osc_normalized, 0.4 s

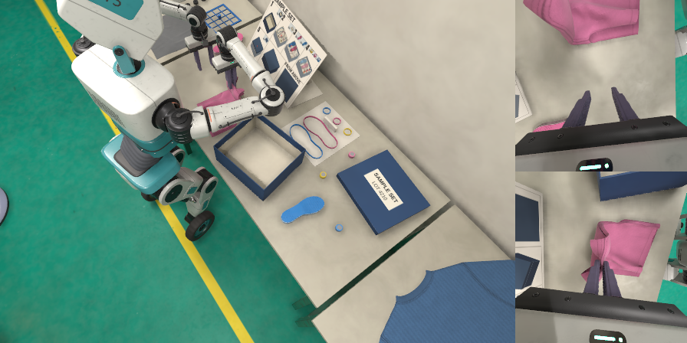R 411 -114 118, 0 -1 -100, -94 35 -1, 8. L 442 83 77, 0 0 -100, -94 35 0, 51. Base. Camera -246 -801 1214, 34 27 -90, 65 -76 1

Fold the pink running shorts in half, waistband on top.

[-0.205, 0.077, -0.072, 0.000, 0.000, 0.000, 0.92, 0.000, 0.000, 0.000, 0.000, 0.000, 0.000, 0.21, 0.000, 0.000, 0.000]
